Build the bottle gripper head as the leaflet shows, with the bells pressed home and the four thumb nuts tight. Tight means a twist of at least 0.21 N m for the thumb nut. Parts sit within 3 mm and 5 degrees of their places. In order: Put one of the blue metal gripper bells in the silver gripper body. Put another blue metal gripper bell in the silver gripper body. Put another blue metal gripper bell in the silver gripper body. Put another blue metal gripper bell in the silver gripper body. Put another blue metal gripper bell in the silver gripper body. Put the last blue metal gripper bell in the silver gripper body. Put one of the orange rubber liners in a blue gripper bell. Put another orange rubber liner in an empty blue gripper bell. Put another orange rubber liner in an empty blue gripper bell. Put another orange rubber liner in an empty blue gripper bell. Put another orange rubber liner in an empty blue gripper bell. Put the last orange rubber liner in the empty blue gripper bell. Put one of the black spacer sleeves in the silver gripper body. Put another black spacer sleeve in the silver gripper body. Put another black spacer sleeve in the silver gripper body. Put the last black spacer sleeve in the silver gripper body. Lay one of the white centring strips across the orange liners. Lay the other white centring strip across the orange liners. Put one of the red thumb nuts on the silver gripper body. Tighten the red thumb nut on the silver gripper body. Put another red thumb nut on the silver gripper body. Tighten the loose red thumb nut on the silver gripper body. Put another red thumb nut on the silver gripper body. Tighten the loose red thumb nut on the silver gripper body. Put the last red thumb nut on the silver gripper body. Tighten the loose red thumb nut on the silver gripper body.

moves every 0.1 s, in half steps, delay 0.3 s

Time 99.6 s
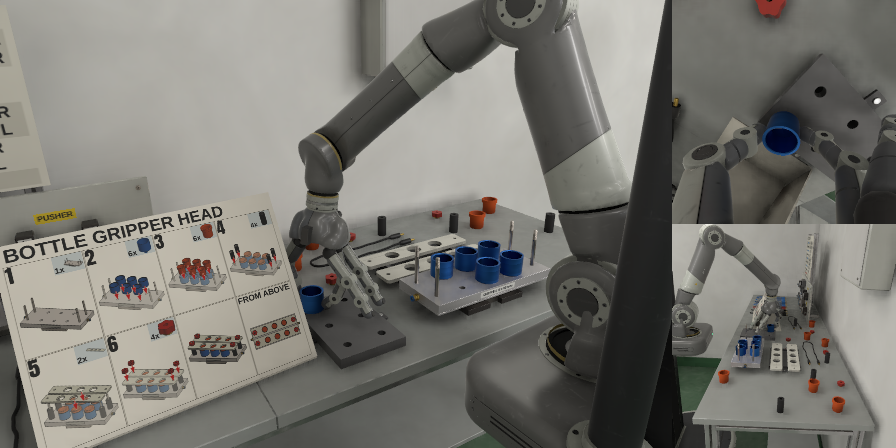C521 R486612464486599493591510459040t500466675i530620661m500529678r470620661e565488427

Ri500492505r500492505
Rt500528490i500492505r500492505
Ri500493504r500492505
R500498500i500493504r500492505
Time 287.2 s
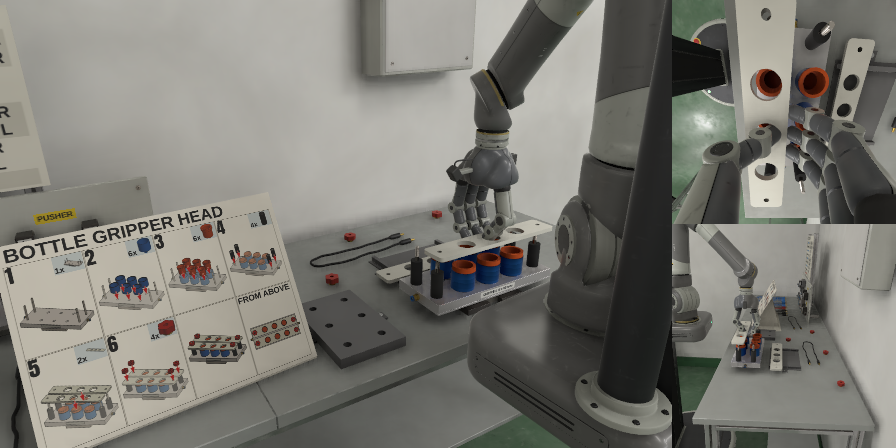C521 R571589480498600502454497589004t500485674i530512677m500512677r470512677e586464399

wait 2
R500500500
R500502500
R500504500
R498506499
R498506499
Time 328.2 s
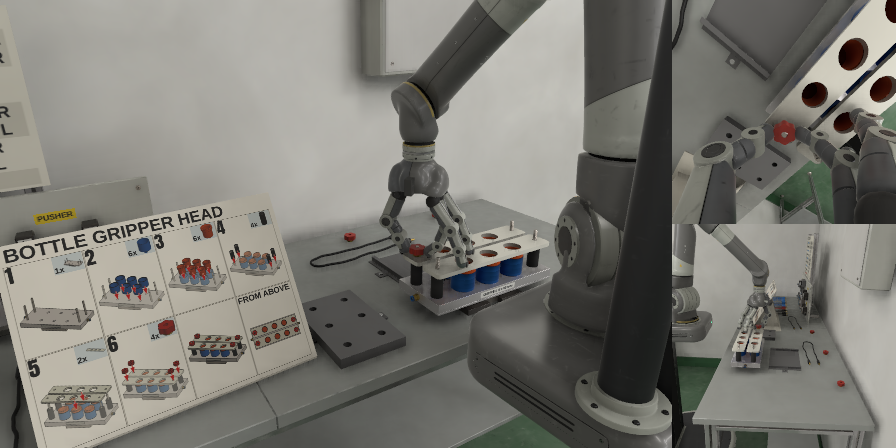C521 R537592475500600500585500447025t500475675i530595676m500524678r470595676e584464410

Rt500508497m500487496
Rt500503499m500495499
Rt500499500m500501500
Rt500498500m500502500
Rt500497500m500503500
Rt500496500m500504500
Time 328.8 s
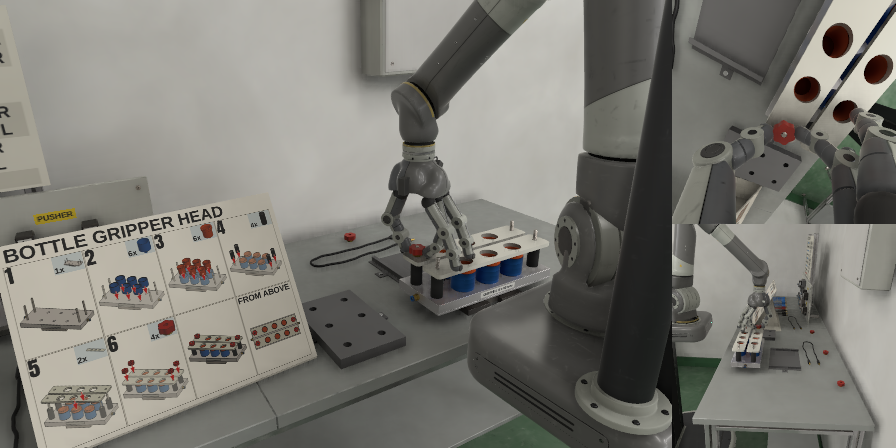C521 R537593475500600500580500440028t500473675i530595676m500525678r470595676e584464410

R500500500t500494500i500515492m500505500r500515492
Rt500496500i500519489m500504500r500520489
Ri500519489r500519488
Ri500515489r500515489
R500500500500496500500i500511491m500501500r500511491
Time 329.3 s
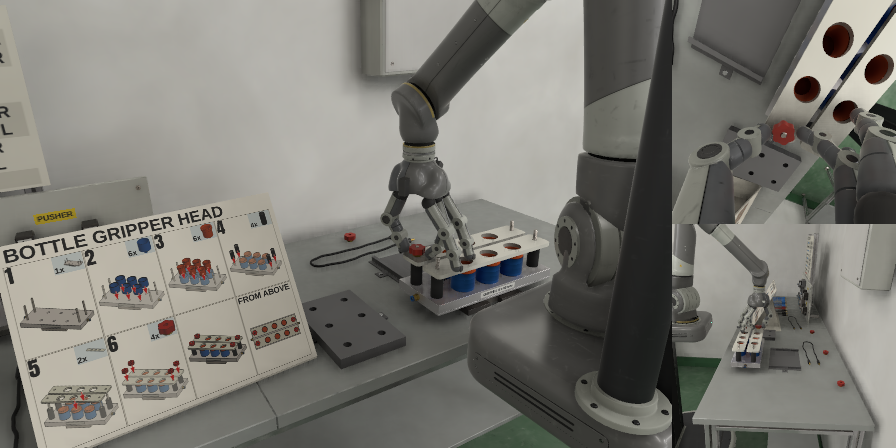C521 R537593475500600500580500440037t500468676i530602673m500529678r470603673e584464410

R500498500500478500500i500508493
R501496498500454500500r500504497
R501498498500430500500r500502498
R501500498499412502500
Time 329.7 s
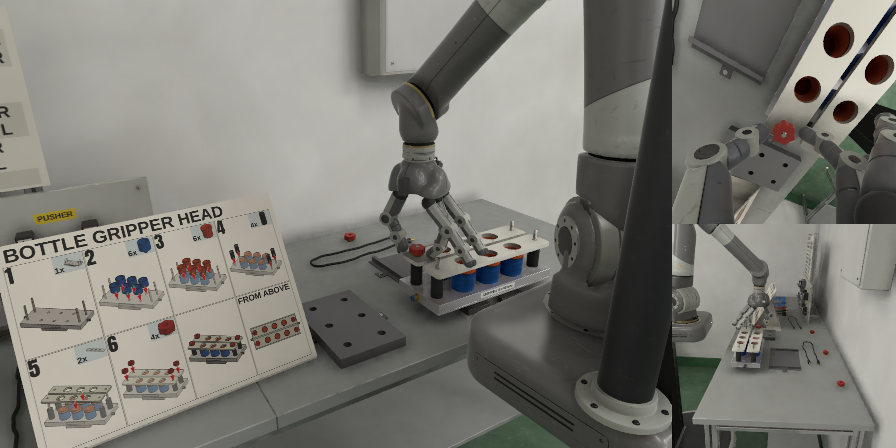C521 R537593475500600500582500443040t500467676i530621660m500531678r470621660e584464410

R502500501499406502500
R502498501500404500500
R500498500500402500500r500503497
R498500499500404500500r500503497
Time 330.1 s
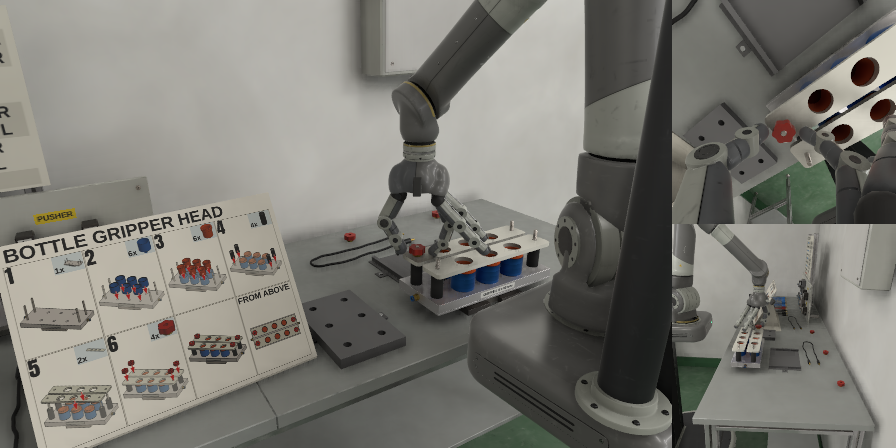C521 R538592475500600500600500497040t500467676i530624657m500531678r470621661e584464410

R499500502500404500500r500503497
R499500502500404500500r500506494
R499500502500404500500
R500500500500404500500
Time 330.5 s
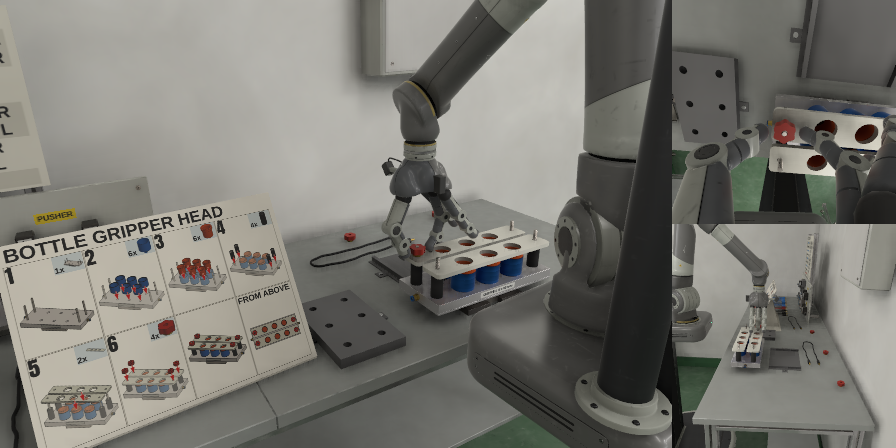C521 R538592475500600500569500572040t500467676i530624657m500531678r470618663e584464410

R500500500500404500500
R500500500500404500500
R502498501500404500500
R503498500500404500500
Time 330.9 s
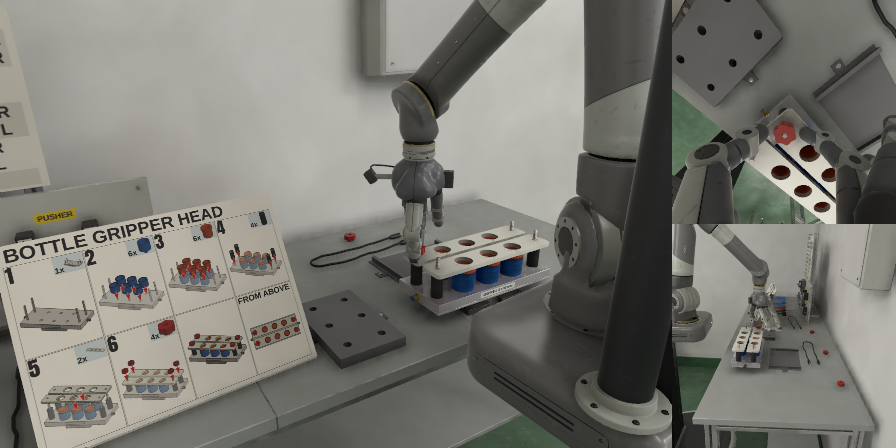C521 R537592475500600500511500599040t500467676i530624657m500531678r470619662e583464410

R501500498500404500500
R501500498500404500500
R500500500500404500500
R500500500500404500500
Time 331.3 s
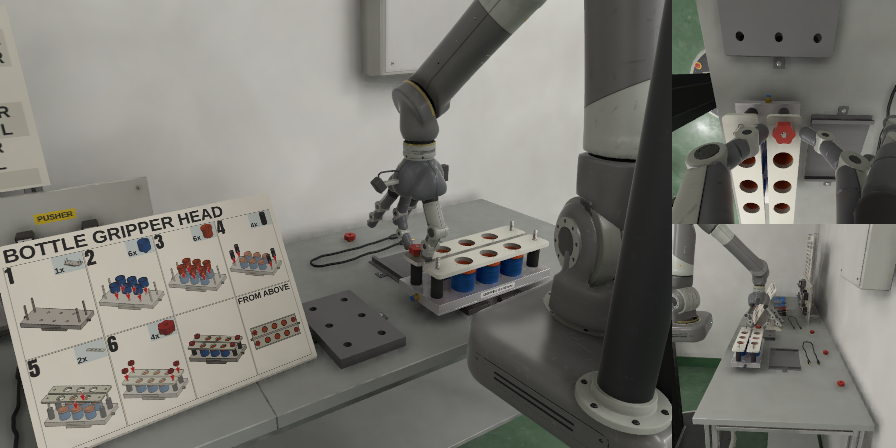C521 R538592475500600500441500581040t500467676i530624657m500531678r470619662e584464410

R500500500500404500500
R501500498500404500500
R501500498500404500500
R500500500501404498500
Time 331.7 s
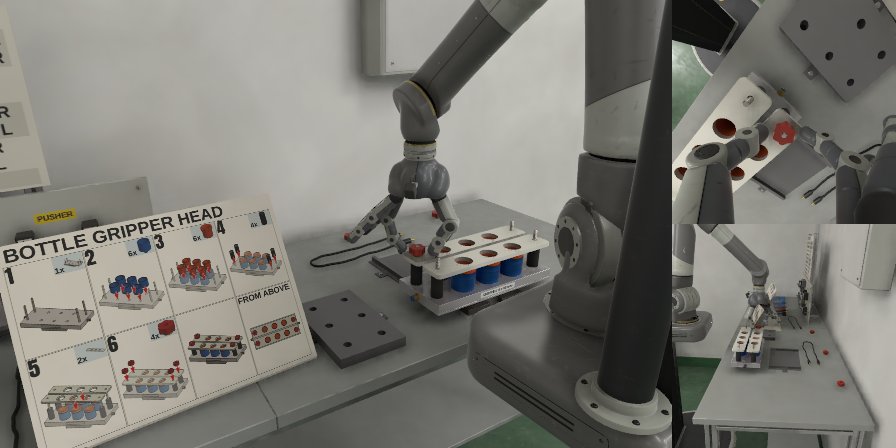C521 R538592475500600500402500520040t500467676i530624657m500531678r470619662e584464409

R500500503501404498500
R500500503500404500500
R500502500500404500500
R498502499500404500500
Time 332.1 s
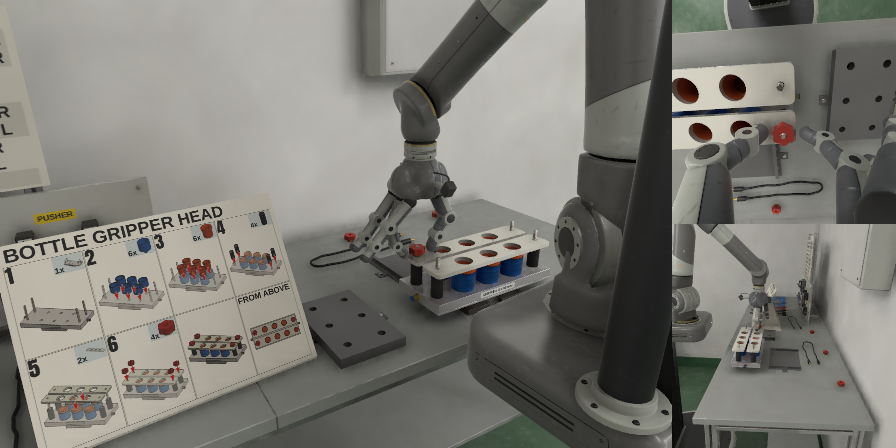C521 R538592475500600500415500448040t500467676i530624657m500531678r470619662e584464409

R498502499500416500500
R500500500500432500500
R500500500500458500500
R500500500500484500500
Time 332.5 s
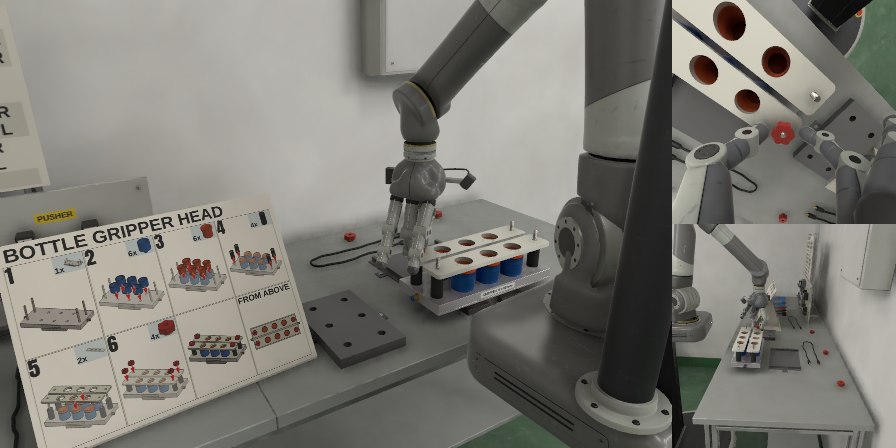C521 R537592475500600500471500404040t500467676i530624657m500531678r470619662e583464410

hold
Rm500499500
Rt500504500m500495500
hold
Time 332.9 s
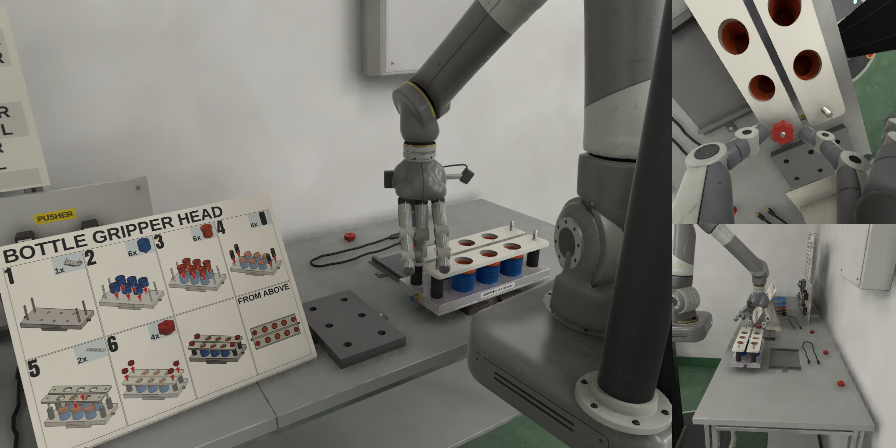C521 R537593475500600500497500400040t500467676i530624657m500531678r470619662e583464410

Rt500504500m500495500
Rt500504500m500495500
Rt500504500m500495500
Rt500499500m500495500
Rt500501500m500498500
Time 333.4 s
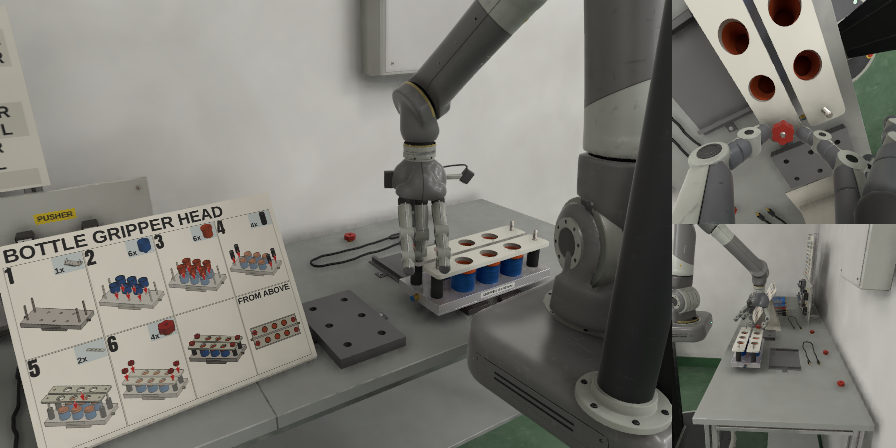C521 R537593475500600500497500400030t500471676i530624657m500525678r470619662e583464410

Rt500505498i500498502m500492497r500504496
Rt500510497i500493506m500486495r500501500
Rt500512496m500483493r500496503
Ri500492506r500494505
Rt500512497i500492506m500483494r500492506
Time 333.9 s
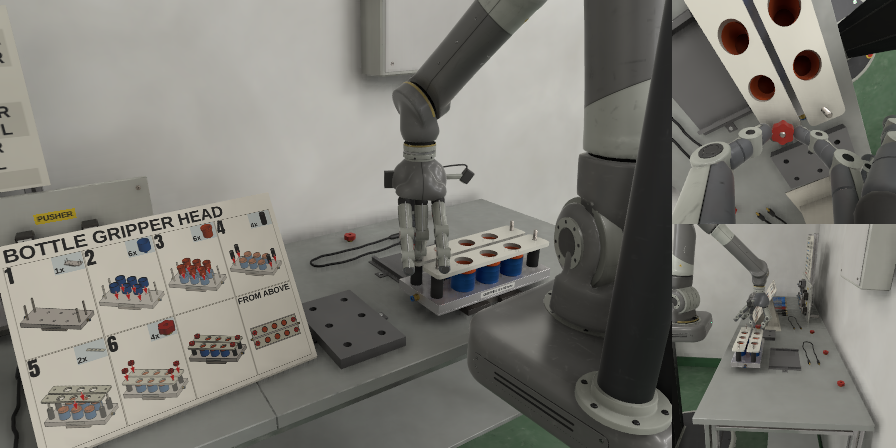C521 R537593475500600500497500400026t500472675i530622659m500522678r470618663e583464410

Ri500492506r500492505
Ri500492505r500494504
Ri500492505r500494503
R500500500500514500500i500492505r500493504
